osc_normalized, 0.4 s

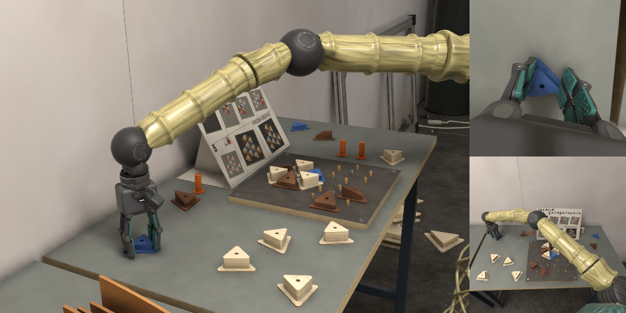R 1027 -246 23, 0 0 -100, 99 11 0, 47. Base. Camera 1225 821 625, -35 -87 -35, -92 38 -3

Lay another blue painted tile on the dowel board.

[-0.203, -0.028, 0.383, 0.010, -0.003, -0.103, 0.38, 0.000, 0.000, 0.000]
